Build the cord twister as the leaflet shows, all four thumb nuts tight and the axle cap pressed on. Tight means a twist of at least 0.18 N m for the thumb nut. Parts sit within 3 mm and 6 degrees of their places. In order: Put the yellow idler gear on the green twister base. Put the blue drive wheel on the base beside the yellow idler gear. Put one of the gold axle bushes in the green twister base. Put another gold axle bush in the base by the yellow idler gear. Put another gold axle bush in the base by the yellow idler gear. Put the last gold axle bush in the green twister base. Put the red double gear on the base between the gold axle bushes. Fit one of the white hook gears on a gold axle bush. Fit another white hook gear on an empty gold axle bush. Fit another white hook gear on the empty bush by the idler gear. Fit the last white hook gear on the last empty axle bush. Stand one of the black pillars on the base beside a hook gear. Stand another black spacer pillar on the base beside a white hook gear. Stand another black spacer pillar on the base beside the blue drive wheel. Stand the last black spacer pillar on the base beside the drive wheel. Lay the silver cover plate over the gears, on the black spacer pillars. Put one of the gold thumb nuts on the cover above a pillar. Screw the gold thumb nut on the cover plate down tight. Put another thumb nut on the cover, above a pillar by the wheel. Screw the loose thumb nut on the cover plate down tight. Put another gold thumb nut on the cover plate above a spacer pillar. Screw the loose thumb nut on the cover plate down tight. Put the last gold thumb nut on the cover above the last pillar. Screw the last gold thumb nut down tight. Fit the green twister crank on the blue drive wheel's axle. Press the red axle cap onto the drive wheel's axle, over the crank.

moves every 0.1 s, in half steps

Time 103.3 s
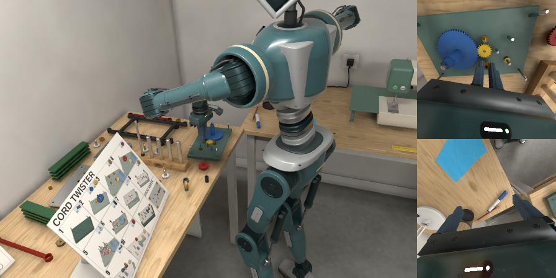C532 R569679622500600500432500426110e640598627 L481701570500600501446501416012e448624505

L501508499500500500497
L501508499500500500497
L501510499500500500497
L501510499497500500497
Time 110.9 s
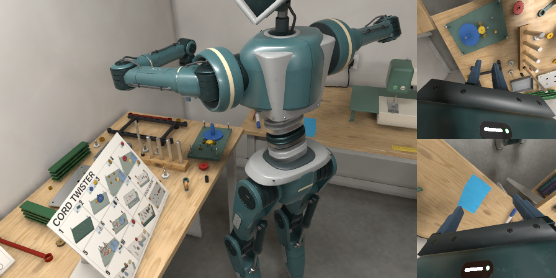C532 R591679596500600500413500452110e661598578 L473654573500600501425500434025e427600513

B499502494
B499502496
B499502497
hold
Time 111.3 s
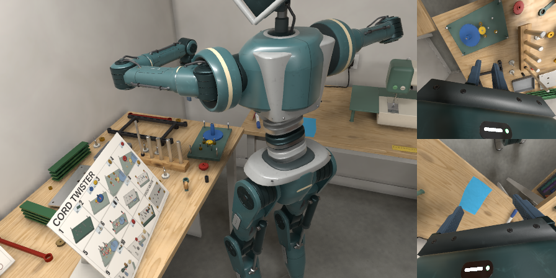C532 R592679594500600500412500453110e661598576 L474654573500600501424500435025e427600514

hold
hold
hold
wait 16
R500502500 L500502500
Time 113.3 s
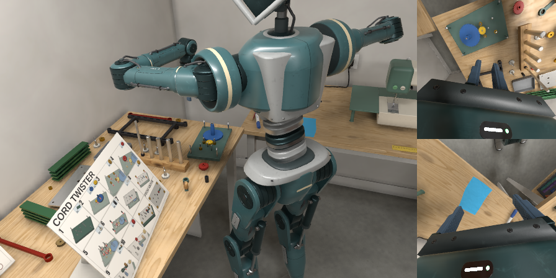C532 R592679594500600500412500453110e661598575 L474654573500600501424500435025e427600514

R500514500e500514500 L500514500e500514500
R500530500e500530500 L500530500e500530500
R500542500e500540500 L500542500e500542500
R500546500e499542501 L500546500e500544500
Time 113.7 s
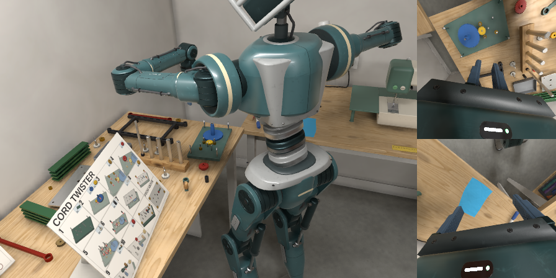C532 R592685594500600500412500453110e661604576 L474661573500600501424500435025e427606514

R500544500e499542501 L500546500e500542500
R500536500e501540499 L500538500e500538500
R500520500e503528497 L500518500e500524500
hold
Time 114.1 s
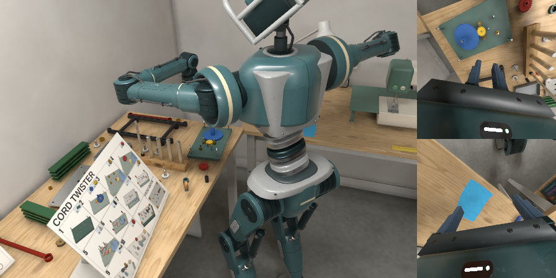C532 R592693594500600500412500453110e661612575 L474668573500600501424500435025e427614514

R500500500
hold
hold
hold
B498501496
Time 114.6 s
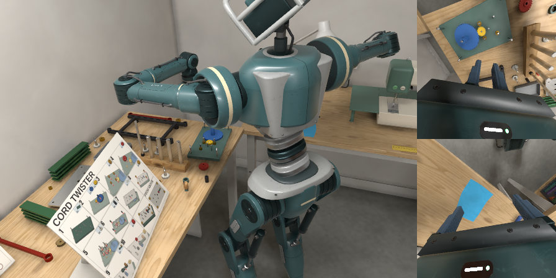C532 R592693594500600500412500453110e661612575 L474668573500600501424500435025e427614514

B493505484
L500500500 B485511469
B479516455
B474519443
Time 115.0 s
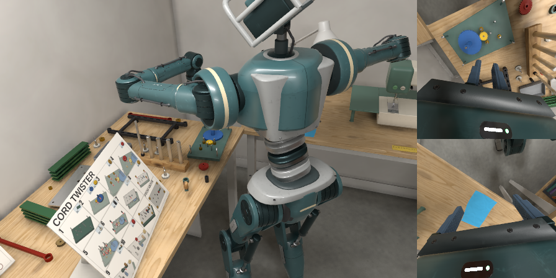C532 R600693583500600500408500461110e667612559 L480668573500600500418500442025e428614518

B471522434
B469524431
B469524431
B470523434
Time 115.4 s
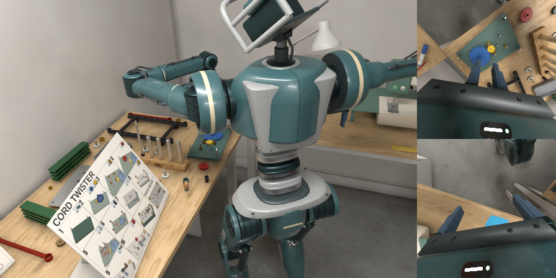C532 R614693555500600500402500480110e674612517 L494668570500600500408500460025e432614527

B473520441
B478516451
B484512464
B491507480
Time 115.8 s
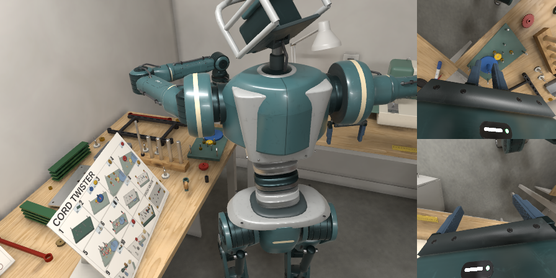C532 R620692532500600500400500496110e674612486 L504668565500600501403500475025e436614532

hold
hold
L494500503 B500500500
L484500501500498500500
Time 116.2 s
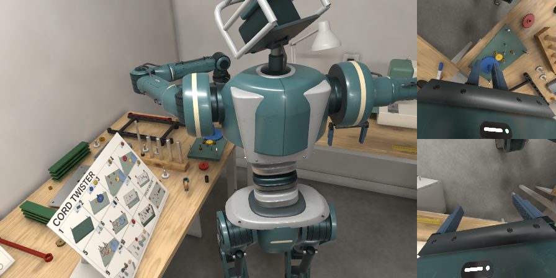C532 R620693531500600500400500497110e674612484 L504668565500600500403500476025e436614533

L470500500
L459500503503498500500
L446500506504496502500
L432500508504494502500
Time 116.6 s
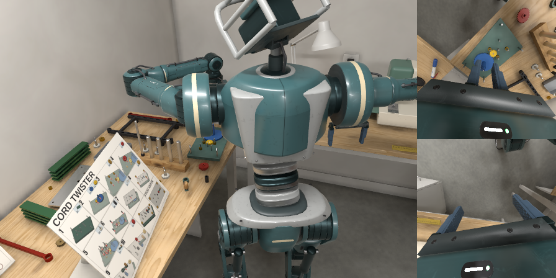C532 R620693531500600500400500497110e674612483 L496668566500600502403500474025e430614527

L419502509503494500500
L413504509503494500500
L410504509504492502500
L410502509504492502500e461488449
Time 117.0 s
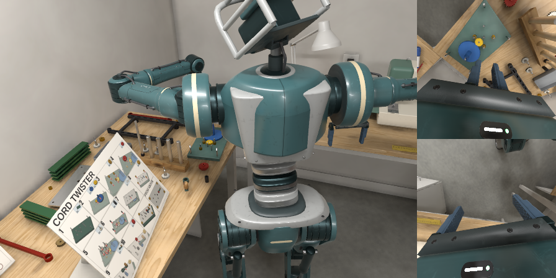C532 R620693531500600500400500497110e674612483 L477669568499600505405501469025e420614516

L410500509503494503500
L409500510503494503500
L408502509504492502500
L409502508504492502500
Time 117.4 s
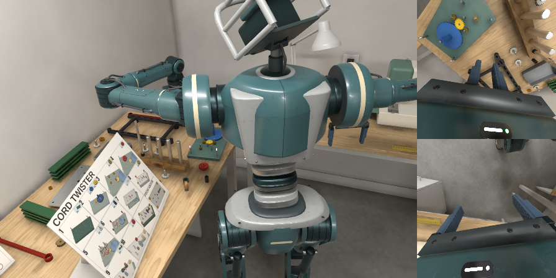C532 R620693531500600500400500497110e674613483 L457669570498600507407501464025e413612505

L409500508506492503500
L409500508506492503500
L408502503504492502500
L409502499504490502500
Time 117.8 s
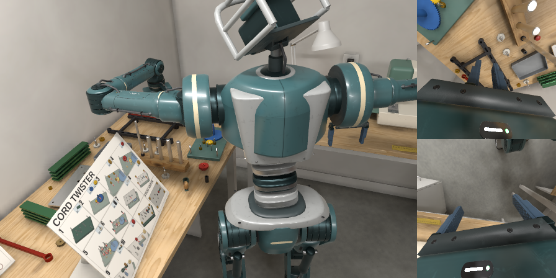C532 R620693531500600500400500497110e674613483 L436669571496599511409501459025e409612496

L411504495504488504500e489492464
L413504488504486504500
L414504481506484503500
L418504475507482505500
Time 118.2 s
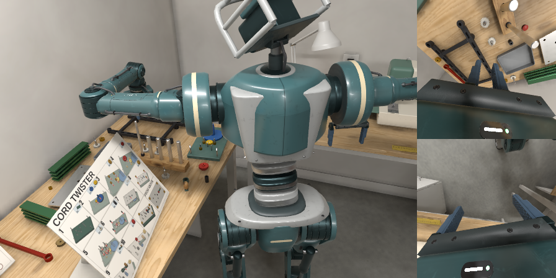C532 R620693531500600500400500497110e674612483 L417670569493599514414501449025e407611488

L418504470507480505500
L419506463507478505500
L420508454505476506500
L423510449505476506500
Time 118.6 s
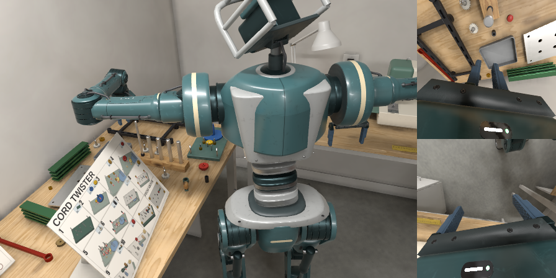C532 R620693531500600500400500497110e674612483 L399671561487598517423500436025e405610477

L426510446505474506500
L427508445505474506500
L427508442505474506500e501498450
L427508442505474506500e503498453
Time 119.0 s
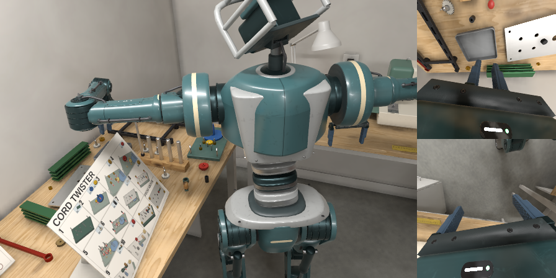C532 R620693531500600500400500497110e674612483 L382673548479596517438501422025e405608466

L430506445504474507500e503496459
L429506443504474507500e503494462
L429508443504476507500
L429510440504476507500
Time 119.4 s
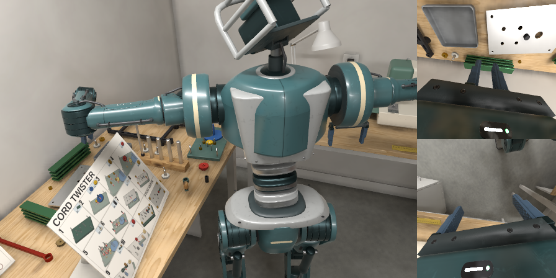C532 R620692531500600500400500497110e674612483 L366675536471594516454501411025e406608458

L429512443503478506500
L430516448503482506500
L431520452501486504500
L430524453501490504500
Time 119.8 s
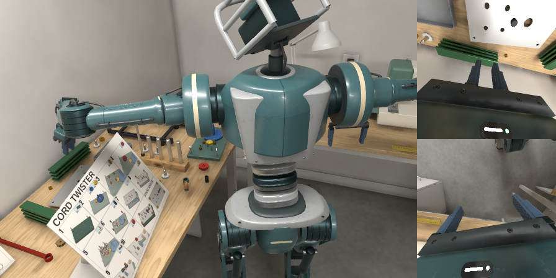C532 R620693531500600500400500497110e674612483 L351678524465593513467501406025e406607455

L430528453500494503500
L434530455
L441528462
L449528471
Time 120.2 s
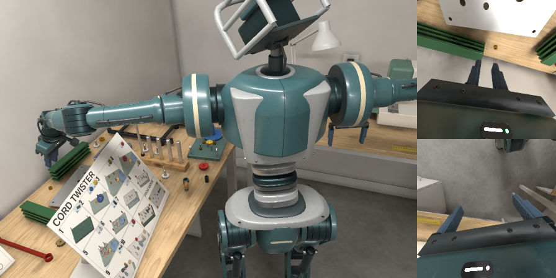C532 R620693531500600500400500497110e674612483 L336685514464593512470501405025e405608458

L461534479
L472536485
L483532491
L492528494
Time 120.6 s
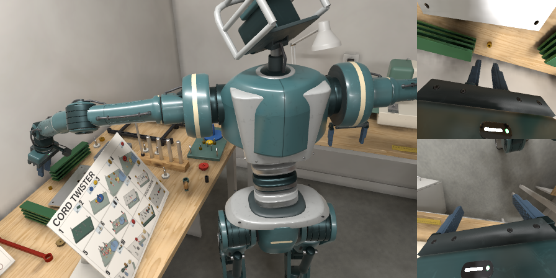C532 R620693531500600500400500497110e674612483 L329692511464592512470501405025e405610465

L496522498
L499514499
L500506500
L500502500
